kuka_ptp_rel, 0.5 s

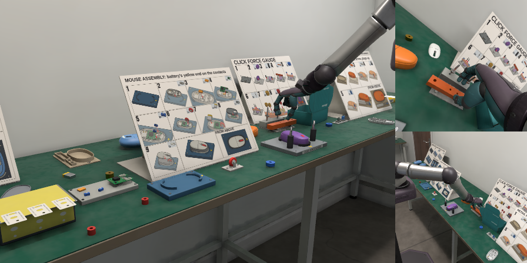R joints 50 87 40 83 -5 -21 -54, 653 -151 861, 23 0 -97, 97 0 23, 35, tips 15 22 124, 24 72 125, 7 71 125, -10 40 66, -21 40 59. Torso joints 868. Base. Camera -227 1056 1187, 73 -63 -27, -65 -76 1

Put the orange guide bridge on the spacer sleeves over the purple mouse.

PTP_REL {A1 0.45, A2 1.25, A3 0.36, A4 -0.76, A5 -1.68, A6 0.14, A7 -0.18}
GRIP(34.8)
